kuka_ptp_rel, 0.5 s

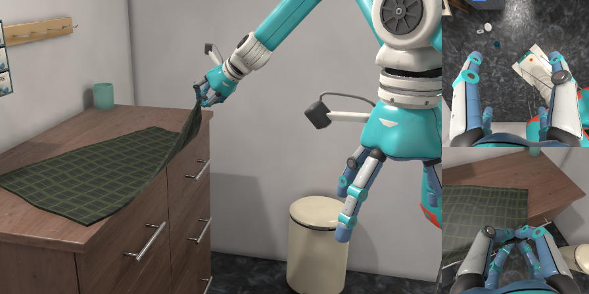R joints 16 143 -69 112 47 -21 -107, 236 -789 943, 28 -70 -66, -83 17 -53, 3, tips 0 -9 119, 8 0 118, 0 8 118, -7 0 118. L joints 110 24 -67 82 -74 99 -7, 418 -27 1006, 0 0 -100, 0 -100 0, 126, tips 0 73 123, 73 0 123, 0 -73 123, -73 0 123. Torso joints 334. Camera 807 260 1249, -48 -80 -35, -86 51 0

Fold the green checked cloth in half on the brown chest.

R: PTP_REL {A1 -14.63, A2 -12.24, A3 19.27, A4 -25.90, A5 38.91, A6 -3.18, A7 -39.18}
R: GRIP(0.0)
L: PTP_REL {A1 -0.02, A2 0.06, A3 0.02, A4 0.06, A5 0.01, A6 0.00, A7 0.00}
